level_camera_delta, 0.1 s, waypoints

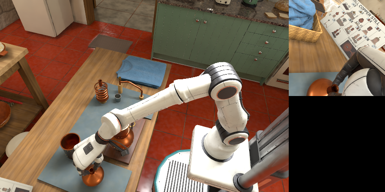R -177 876 305, -3 100 -2, -83 -4 -56, 5, tips 21 47 176, 22 84 178, 9 62 97, -14 58 86, -30 57 77. Base. Camera 998, 6 75 66, 100 -7 0

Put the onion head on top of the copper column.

R501486501500500500495t503525491i504477491m500500497r499501497l500501498 B500500500
